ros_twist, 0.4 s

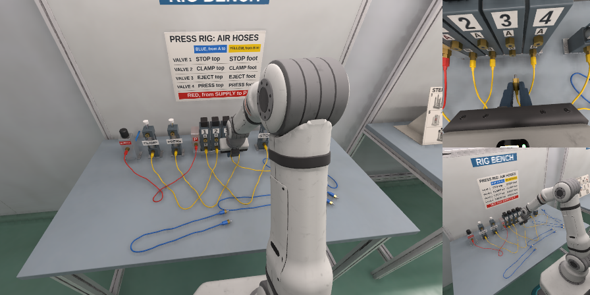R 615 34 879, 43 2 -90, 4 -100 0, 12. Base. Head -6 40. Camera 8 141 1431, 76 -8 -64, -10 -99 0

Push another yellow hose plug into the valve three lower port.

twist: {linear: {x: 0.091, y: 0.015, z: -0.050}, angular: {x: 0.01, y: -0.01, z: -0.07}}
gripper: {position: 0.000}
cmd_vel: {linear: {x: 0.000, y: 0.000}, angular: {z: 0.000}}
head: {pan: 0.00, tilt: 0.00}
